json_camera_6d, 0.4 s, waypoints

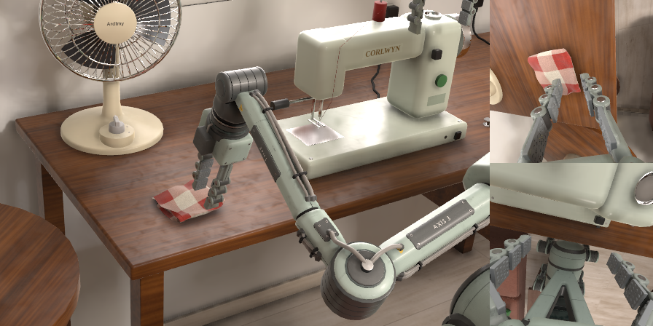R 373 -258 1565, -6 88 48, 85 -21 48, 116. L -64 45 1384, -24 66 71, 48 72 -51, 32. Camera 1533, 5 -88 -48
{"right": {"position": [0.373, -0.258, 1.565], "rotation": [-0.517, -0.435, 0.737, 0.854, -0.207, 0.477], "gripper": 0.116}, "left": {"position": [-0.064, 0.045, 1.384], "rotation": [0.846, -0.217, 0.486, 0.475, 0.720, -0.505], "gripper": 0.032}}

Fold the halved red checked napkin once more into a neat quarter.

{"right": {"position": [0.373, -0.258, 1.565], "rotation": [-0.517, -0.435, 0.737, 0.854, -0.207, 0.477], "gripper": 0.116}, "left": {"position": [-0.075, 0.058, 1.404], "rotation": [0.837, -0.218, 0.503, 0.538, 0.504, -0.676], "gripper": 0.036}}
